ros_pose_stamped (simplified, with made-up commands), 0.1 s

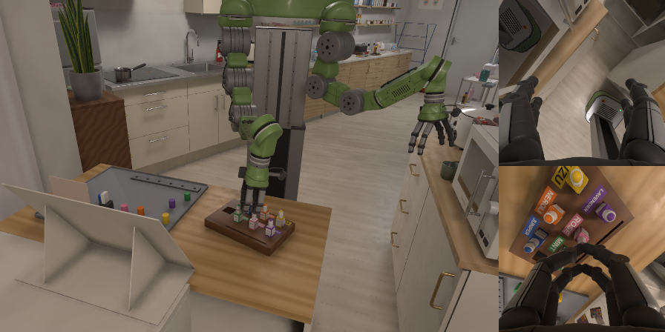R 613 -96 105, 3 -14 -99, 98 21 1, 0, tips 18 -3 146, 18 7 147, -18 5 146, -18 -5 146. L 389 510 253, 15 15 -98, 46 -89 -6, 126, tips 18 74 147, 18 -74 147, -18 -74 147, -18 74 147. Base. Camera 1491 -75 672, -90 -3 -43, -5 100 4
right_pose: {position: {x: 0.6128, y: -0.0956, z: 0.1054}, orientation: {x: 0.627, y: 0.776, z: -0.042, w: 0.056}}
right_gripper: {position: 0.0000}
right_thumb: {thumb_x: 0.0182, thumb_y: -0.0025, thumb_z: 0.1458}
right_index: {index_x: 0.0184, index_y: 0.0072, index_z: 0.1472}
right_middle: {middle_x: -0.0184, middle_y: 0.0049, middle_z: 0.1459}
right_ring: {ring_x: -0.0184, ring_y: -0.0050, ring_z: 0.1458}
left_pose: {position: {x: 0.3893, y: 0.5102, z: 0.2534}, orientation: {x: -0.967, y: -0.232, z: -0.090, w: 0.054}}
left_gripper: {position: 0.1261}
left_thumb: {thumb_x: 0.0184, thumb_y: 0.0740, thumb_z: 0.1466}
left_index: {index_x: 0.0184, index_y: -0.0741, index_z: 0.1465}
left_middle: {middle_x: -0.0184, middle_y: -0.0741, middle_z: 0.1465}
left_ring: {ring_x: -0.0184, ring_y: 0.0741, ring_z: 0.1465}
base: {forward: 0.0000, left: 0.0000, turn_left: 0.000}

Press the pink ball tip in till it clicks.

right_pose: {position: {x: 0.6115, y: -0.0955, z: 0.0929}, orientation: {x: 0.627, y: 0.776, z: -0.045, w: 0.055}}
right_thumb: {thumb_x: 0.0182, thumb_y: 0.0065, thumb_z: 0.1418}
right_index: {index_x: 0.0184, index_y: -0.0078, index_z: 0.1402}
right_middle: {middle_x: -0.0184, middle_y: -0.0051, middle_z: 0.1409}
right_ring: {ring_x: -0.0184, ring_y: 0.0060, ring_z: 0.1408}
left_pose: {position: {x: 0.3905, y: 0.5102, z: 0.2530}, orientation: {x: -0.967, y: -0.232, z: -0.089, w: 0.054}}
base: {forward: -0.0001, left: 0.0000, turn_left: 0.000}
